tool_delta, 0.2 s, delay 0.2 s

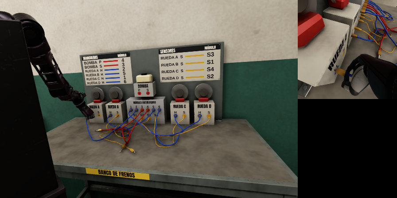R -456 373 1156, -23 83 52, 86 42 -30, 0, tips 14 30 90, 16 46 92, 6 37 53, -9 36 47, -18 35 43. Base. Camera 423, -2 22 97, 100 7 0

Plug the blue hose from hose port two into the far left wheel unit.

R497499498500500500500t502514493i503485490m500500500r500499501l501500500 B500500500
